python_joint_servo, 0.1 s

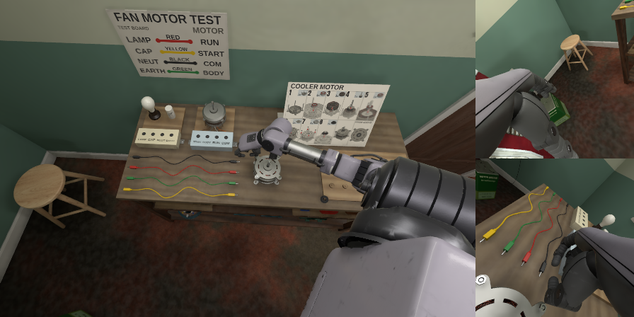R joints -15 34 96 51 -47 -32, 381 -416 109, 0 -1 -100, 89 45 0, 7, tips 15 30 109, 22 62 110, 5 43 74, -11 40 66, -27 38 60. L joints -52 49 123 -4 -37 59, 265 414 197, 0 0 -100, -99 -14 0, 96, tips 15 12 123, 26 -105 124, 5 -106 125, -16 -106 122, -40 -102 103. Torso joints 662. Base. Head -57 65. Camera 193 -51 953, 23 -35 -91, -84 -54 0
right.servo_j([-0.268, 0.598, 1.683, 0.898, -0.816, -0.557])
right.gripper.move(0.007)
right.move_thumb(0.015, 0.030, 0.109)
right.move_index(0.022, 0.062, 0.110)
right.move_middle(0.005, 0.043, 0.074)
right.move_ring(-0.011, 0.040, 0.066)
right.move_little(-0.027, 0.038, 0.060)
left.servo_j([-0.913, 0.859, 2.142, -0.064, -0.648, 1.023])
left.gripper.move(0.096)
left.move_thumb(0.015, 0.012, 0.123)
left.move_index(0.026, -0.105, 0.124)
left.move_middle(0.005, -0.106, 0.125)
left.move_ring(-0.016, -0.106, 0.122)
left.move_little(-0.040, -0.102, 0.103)
torso.move(0.662)
base.move(0.000, 0.000, 0.000)
head.move(-0.995, 1.134)

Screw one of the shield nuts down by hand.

right.servo_j([-0.186, 0.679, 1.564, 1.240, -0.989, -1.052])
right.move_ring(-0.012, 0.040, 0.066)
right.move_little(-0.027, 0.037, 0.059)
left.servo_j([-0.911, 0.857, 2.142, -0.064, -0.650, 1.020])
